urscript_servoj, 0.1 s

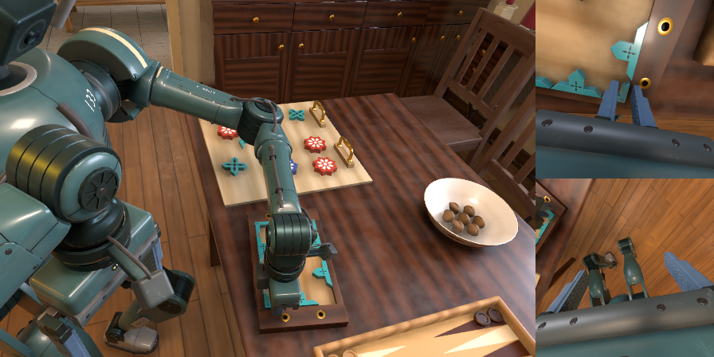R joints 114 56 -78 125 -60 107 -94, 310 -202 290, 0 0 -100, -18 -98 0, 110. L joints 76 12 -84 82 76 -91 91, 471 -3 36, 0 0 -100, 36 -93 0, 20. Torso joints 305. Base. Camera 495 -372 701, -13 72 -68, 97 25 8
servoj([1.9887, 0.9688, -1.3628, 2.1869, -1.0401, 1.8611, -1.6366]) # right
rq_move(0) # right
servoj([1.3196, 0.2031, -1.4714, 1.4312, 1.3218, -1.5820, 1.5859]) # left
rq_move(209) # left
set_torso([0.305])
set_base([0.000, 0.000, 0.0000])

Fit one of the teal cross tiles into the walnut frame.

servoj([1.3240, 0.2035, -1.4680, 1.4337, 1.3254, -1.5873, 1.5873]) # left
set_base([0.000, 0.000, 0.0001])
